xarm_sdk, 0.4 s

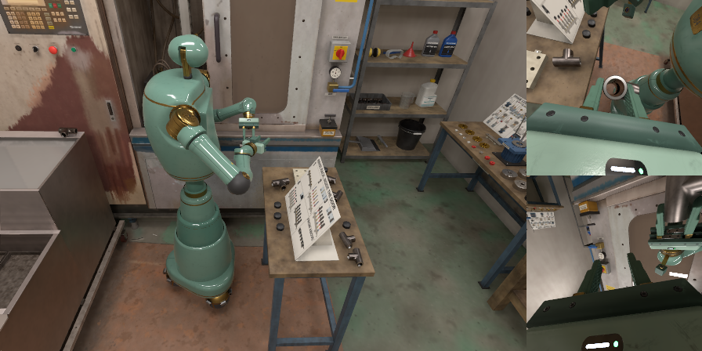R 365 73 1134, 51 86 -8, -86 50 -9, 46. L 289 172 1069, 1 -76 -65, -100 -1 -1, 37. Base. Camera 293 -1363 1991, 4 79 -61, 100 -3 3
right.set_servo_cartesian([364.5, 73.0, 1133.8, -132.9, 82.9, -73.2])
right.set_gripper_position(353)
left.set_servo_cartesian([288.7, 172.5, 1069.3, -179.5, -49.7, -89.7])
left.set_gripper_position(286)
base.move(0.0, 0.0, 0.0)

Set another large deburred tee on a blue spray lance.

right.set_servo_cartesian([399.9, 28.0, 1047.8, -214.6, 64.9, -181.9])
left.set_servo_cartesian([288.9, 172.7, 1070.4, -179.7, -49.9, -89.6])
left.set_gripper_position(207)
